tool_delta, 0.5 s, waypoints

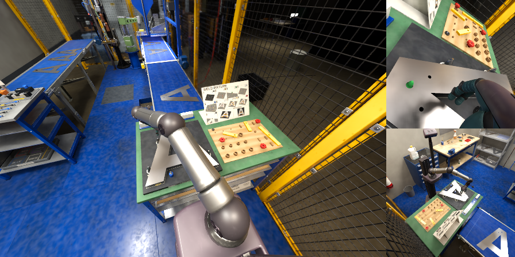R -197 676 591, 0 100 0, 100 0 3, 82, tips 15 -2 125, 24 95 125, 6 96 125, -10 40 66, -21 39 59. Base. Camera 764, 0 72 69, 100 0 0

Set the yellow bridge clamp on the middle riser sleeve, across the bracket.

R503561455500500500472t500514500i500483500m500484500r500500499l500500500 B500500500
